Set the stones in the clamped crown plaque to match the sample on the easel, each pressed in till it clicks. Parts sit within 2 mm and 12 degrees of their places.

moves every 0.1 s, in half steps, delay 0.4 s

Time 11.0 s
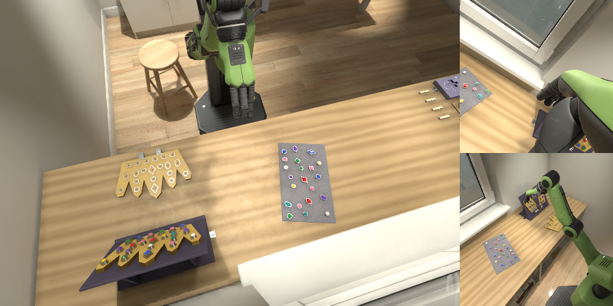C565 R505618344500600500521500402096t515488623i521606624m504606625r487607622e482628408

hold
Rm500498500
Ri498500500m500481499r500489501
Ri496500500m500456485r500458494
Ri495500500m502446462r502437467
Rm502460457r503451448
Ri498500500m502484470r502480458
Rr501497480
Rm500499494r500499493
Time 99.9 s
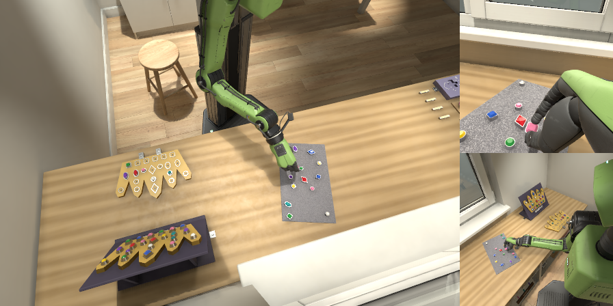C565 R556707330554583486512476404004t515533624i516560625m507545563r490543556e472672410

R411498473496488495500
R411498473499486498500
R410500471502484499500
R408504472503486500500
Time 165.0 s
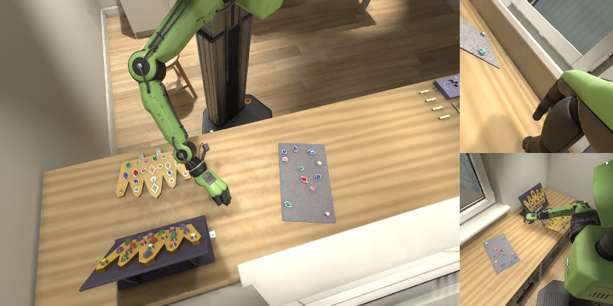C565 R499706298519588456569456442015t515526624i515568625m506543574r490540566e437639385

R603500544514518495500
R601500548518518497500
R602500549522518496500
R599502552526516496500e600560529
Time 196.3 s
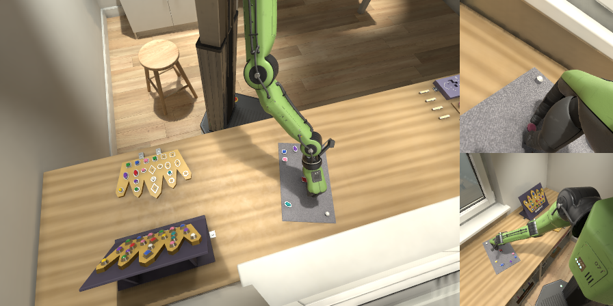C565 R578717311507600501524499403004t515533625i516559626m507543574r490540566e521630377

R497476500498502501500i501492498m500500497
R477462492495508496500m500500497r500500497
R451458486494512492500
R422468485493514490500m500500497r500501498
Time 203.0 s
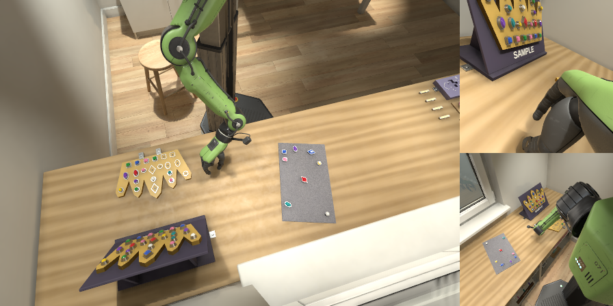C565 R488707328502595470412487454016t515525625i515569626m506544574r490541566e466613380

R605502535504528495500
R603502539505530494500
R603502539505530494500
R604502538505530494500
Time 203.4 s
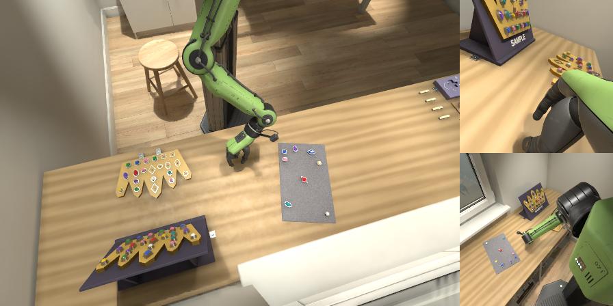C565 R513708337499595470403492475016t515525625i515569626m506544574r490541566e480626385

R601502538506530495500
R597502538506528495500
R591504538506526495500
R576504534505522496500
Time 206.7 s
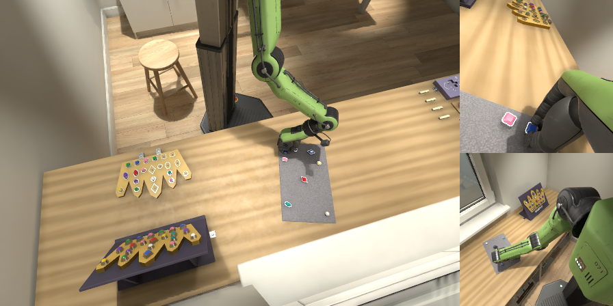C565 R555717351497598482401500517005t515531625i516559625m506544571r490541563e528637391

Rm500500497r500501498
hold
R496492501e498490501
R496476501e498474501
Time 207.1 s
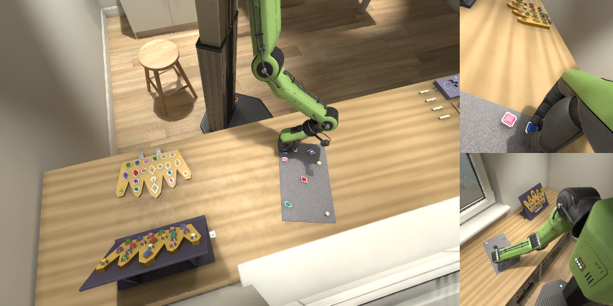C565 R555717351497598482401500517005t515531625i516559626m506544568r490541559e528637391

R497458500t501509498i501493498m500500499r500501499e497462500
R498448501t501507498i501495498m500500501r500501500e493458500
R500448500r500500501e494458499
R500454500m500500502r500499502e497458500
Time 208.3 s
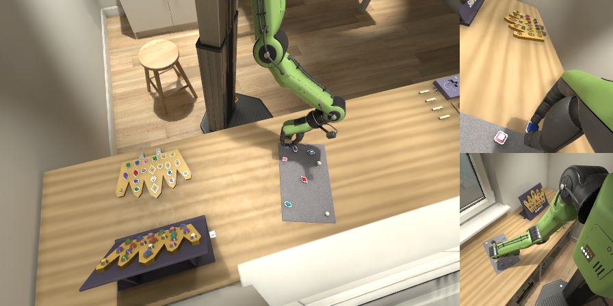C565 R555702351496598482401500517005t515532625i516560626m507544567r490541560e528623391

R438514493496492501500
R421518490494490502500
R404518490494486502500
R397514491494484502500
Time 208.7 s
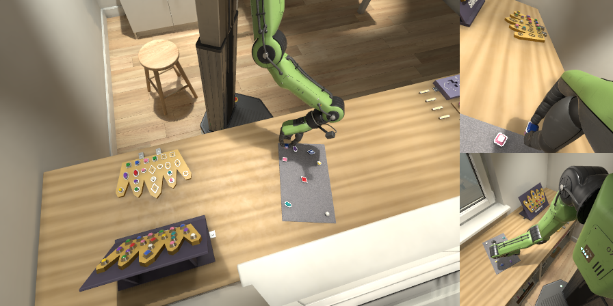C565 R551703351496598481401499515005t515532625i516560626m507544567r490541560e525623392

R392512494495486504500
R392512494495486504500
R392510494495486504500
R390508495495486504500
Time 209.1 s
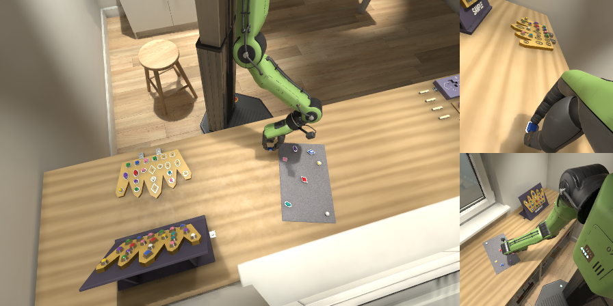C565 R529707349497597476400498504005t515532625i516560626m507544567r490541560e507623392

R392502497497486502500
R394498497497486502500
R394496500498486504500
R392496501500486503500
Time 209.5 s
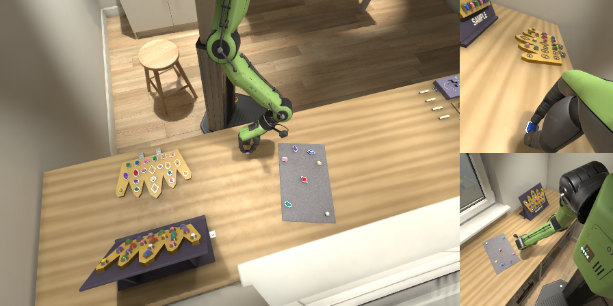C565 R509709348497596473400495495005t515532625i516560626m507544567r490541560e489619393

R392496501501486502500
R391496503502486503500t502506498m500499501
R394492503504488505500
R395490505505488504500
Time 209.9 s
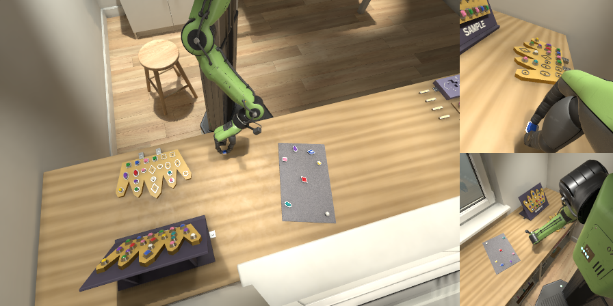C565 R486708347498596471401493485005t515532625i516560626m507544567r490541560e472611394

R395492505507488503500
R395496505506490501500
R400500508506494498500
R411504510505496496500
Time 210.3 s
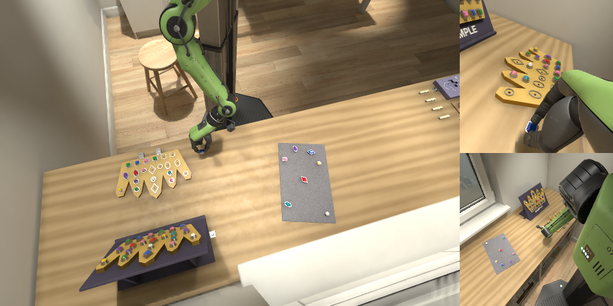C565 R464707348498596474403492475005t516532625i516560626m507543568r490541560e461602394

R429506512504500495500
R450506509501502494500
R475504506
hold
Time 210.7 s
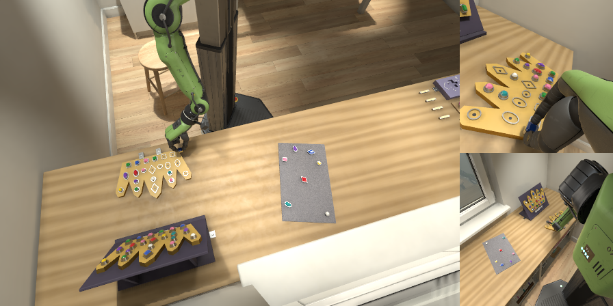C565 R443707350501597478405494470005t516532625i516560626m507543568r490541560e454595395

R498500501500500500500
hold
hold
R505510489498502497500
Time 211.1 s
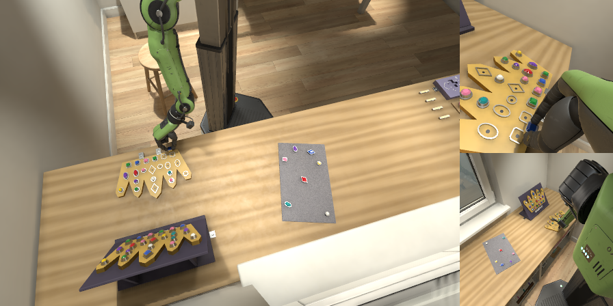C565 R436708351503598478404497471005t516532625i516560626m507543568r490541560e453595396

R508518480496502495500
R507522483496502495500
R503518493499502498500
R501516502500502500500
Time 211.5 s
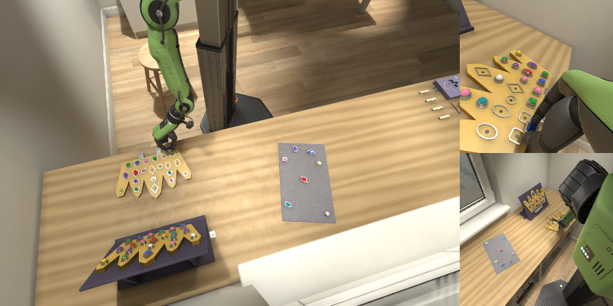C565 R436709350504597478404497471005t516532625i516560626m507543568r490541560e454596396

R501512502t499506499
R498508501
R500506500500500500500
R500506500
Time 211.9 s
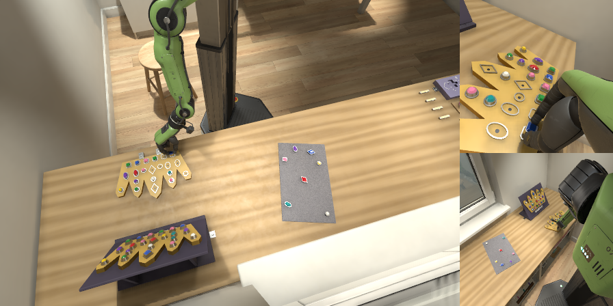C565 R437713348506597477404499473005t516532625i516560626m507543568r490541560e458600396

R500506500
R498504501500500500500
hold
R500504500t501507498i501494499
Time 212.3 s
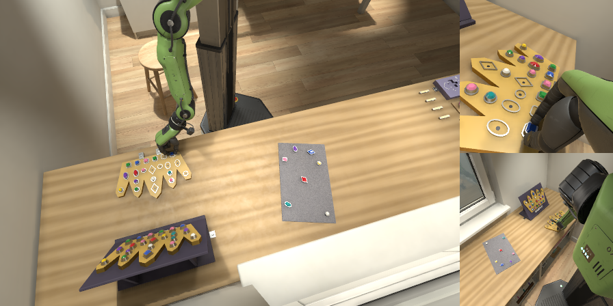C565 R437714348506597477404499473005t515532625i516560625m507543568r490541560e459602396

Rt501508498i501493498m500501499
R498502501t500506498i500494498
R499492498t500502500i500498499m500499500
R500480497498498501500t500499500i500501500m500499501
R508466494501490502500t500498500i500502500
R521462492506482501500t500495500i500505500m500500501r500500501
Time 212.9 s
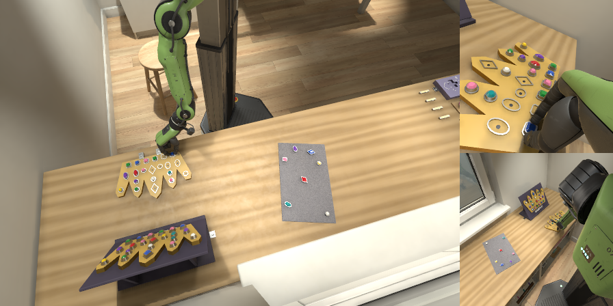C565 R437715348506597477404499473005t516532625i516560626m507544567r490541560e460602396

R547468486508474501500t499495500i499505500m500500502r500499503
R567476484510468500500t499498500m500499503r500499504
R583484482512466499500t499496500i499506500m500499503r500499504
R588488485512466499500m500500502r500500503
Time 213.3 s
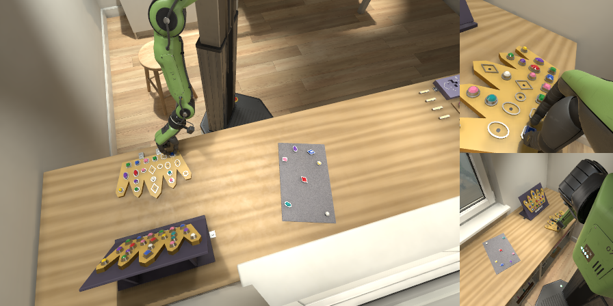C565 R438710347506597478405499468007t516531625i516561626m507543568r490541560e455596394

R598490486510464500500m500500502
R603492485509464499500m500501502
R607494487508466497500
R606494490508466497500
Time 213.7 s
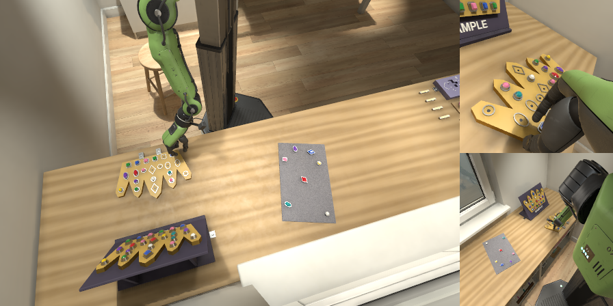C565 R453705344510599488415502448014t515526625i515567625m507542572r490540565e453591389

R609492490506466498500
R609492490506466498500m499500501
R607490491503466498500
R604488494503466498500
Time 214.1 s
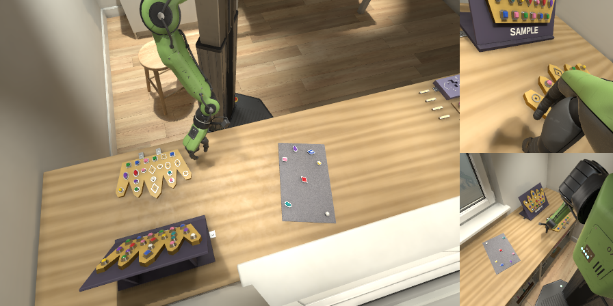C565 R475704342513599497431507428018t515524625i515570625m507543574r490540566e457592385

R603484495503466498500
R602482498502466496500
R603480499500466497500
R603480502500466497500
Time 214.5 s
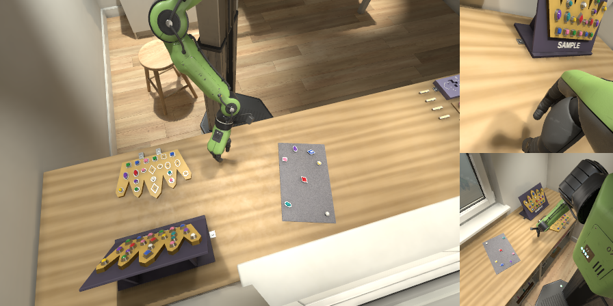C565 R501702340513599505454510412018t515524625i515570625m506543574r490540566e462596383

R601480506499466496500
R601480511499466496500
R601478513498466497500
R602474515498466497500
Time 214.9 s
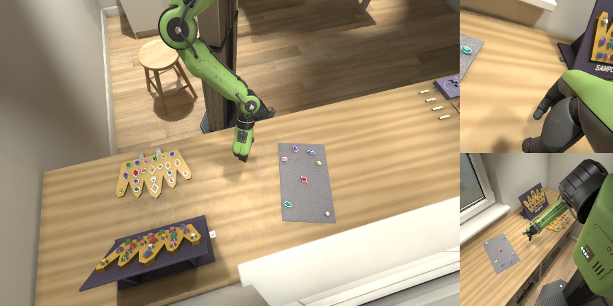C565 R520698340513599508475511404018t515524625i515570625m506543574r490540566e467600381

R601472513495466496500
R599470514494466495500
R596470517494466495500
R595472522494466495500
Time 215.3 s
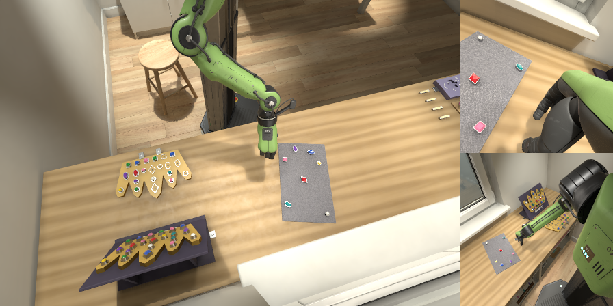C565 R541694342513599510500511401018t515524625i515570625m506543574r490540566e474606382

R590474522494468495500
R580474521492472496500
R562480514493480497500
R544486510496486498500
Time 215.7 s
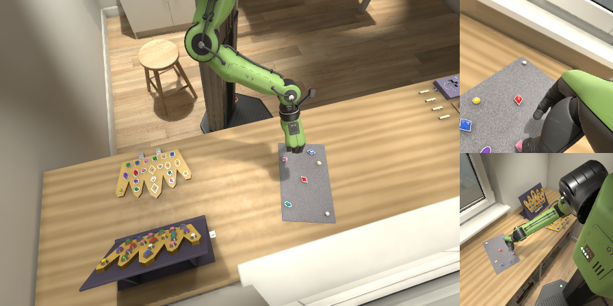C565 R565687346514599509528505404018t515524625i515570625m506543574r490540566e483612384

R522494506
R507498503
hold
R500500500
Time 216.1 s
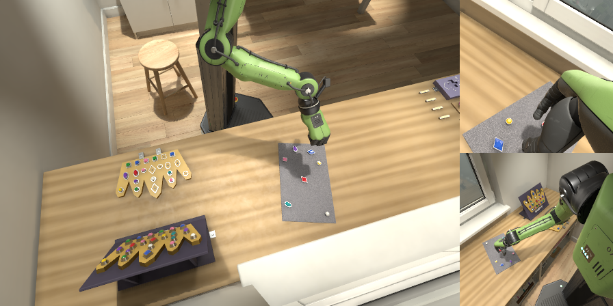C565 R579682349514599507543500410018t515524625i515570625m506543574r490540566e490617387

hold
R500508500e498506501
R500522500e497520500
R500536500e498536501
R501548502e500544503
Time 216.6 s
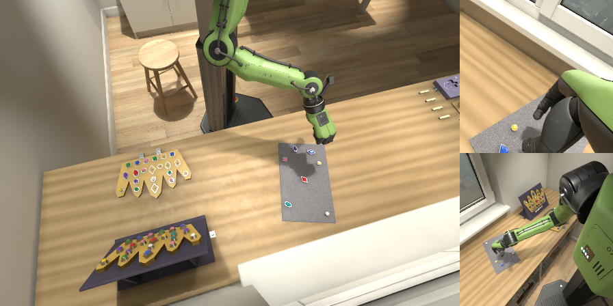C565 R580682349515599507544500410018t515524625i515570625m506543574r490540566e491617387

R501554502e502546503
R500552500e501546502
R500546500e498544501
R498544501e497544500
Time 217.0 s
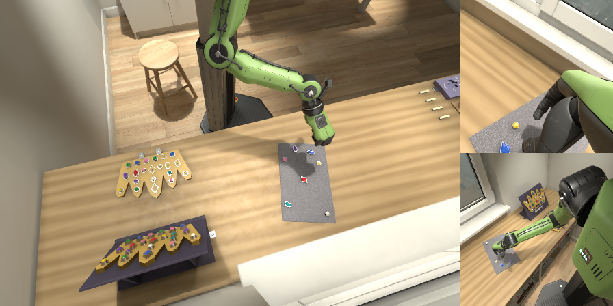C565 R580689349515599507544500410018t515524625i515570625m506543574r490540566e491624387

R498544501e498544501
R500544500e500544500
R501542502e499544498
R501534502e495542496
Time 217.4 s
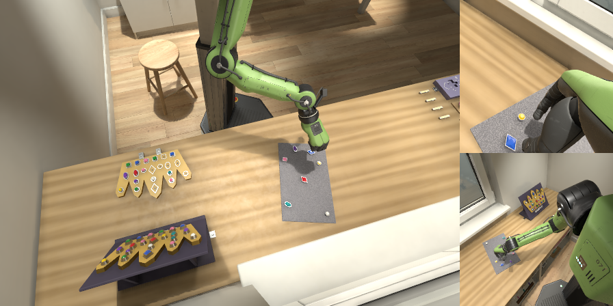C565 R580700349515599507544500410018t515524625i515570625m506543574r490540566e491634387

R500520500e495528496
hold
hold
hold
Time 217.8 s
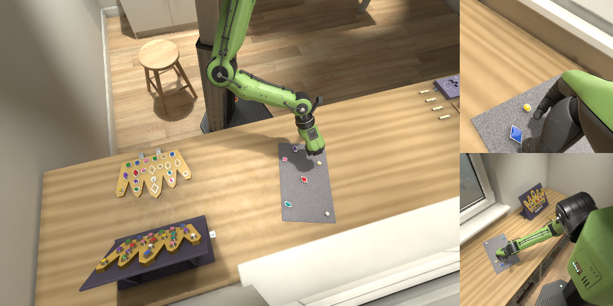C565 R580708349515599507544500410018t515524625i515570625m506543574r490540566e491643387

hold
R512514506502498499500
R521528509503498498500
R517530507503498498500
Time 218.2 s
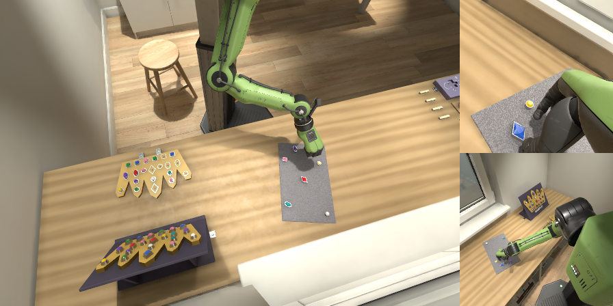C565 R579709349515599507544500410018t515524625i515570625m506543574r490540566e491645387

R504524502t500503500i500499500
R498518501t500502500i500498500
R500514500
R502506499500500500500
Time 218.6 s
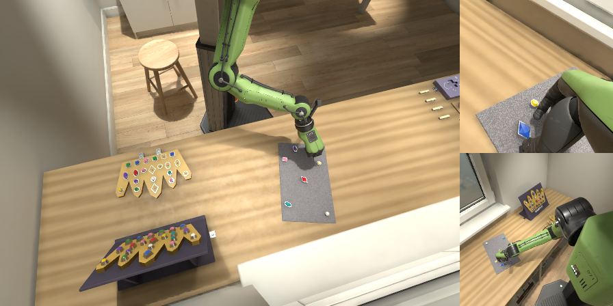C565 R582713351516598509545501411018t515524625i515570625m506543574r490540566e494647389

hold
Rt501506500i500495500
hold
Rt500507500i500494500
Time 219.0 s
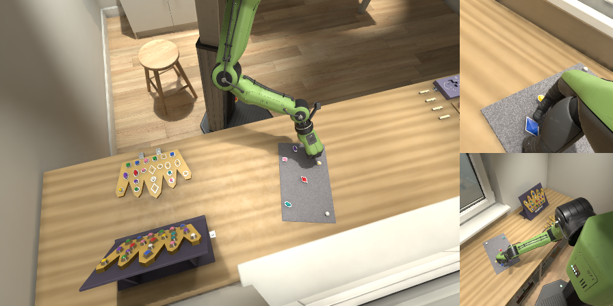C565 R582717351516598510545501411015t515526625i515569626m506543574r490540566e495648390

Rt500506500i500494500
Rt500502499i500498499
R500502500t500506498i501494498m500500499r500500499
Rt500509497i501492497m500500497r500500497
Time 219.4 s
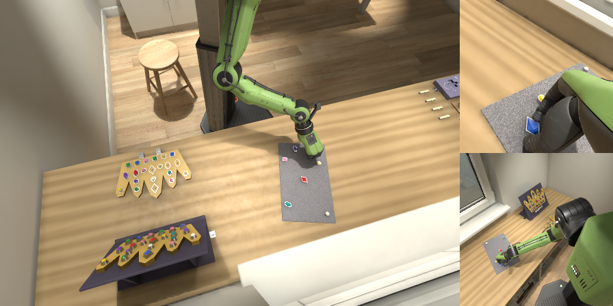C565 R582717351516598510545501411008t515531625i515565626m506543574r490540566e495648390

Ri501493498
Rm500500497r500500497
Rm500500497r500500497
Rt501508498m500500497
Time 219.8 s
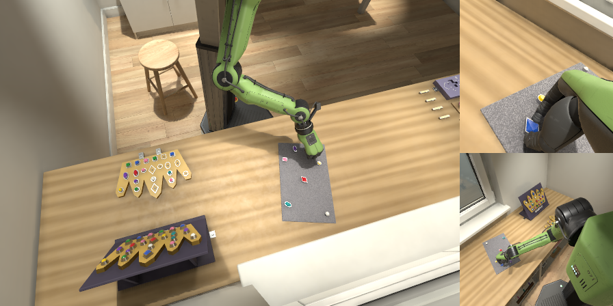C565 R582717351516598510545502411006t515532625i516563625m506543574r490541565e495648390

R502498499m500500497r500500497
R500484500
R496470498497502500500m500500497r500501498
R475464486497506492500
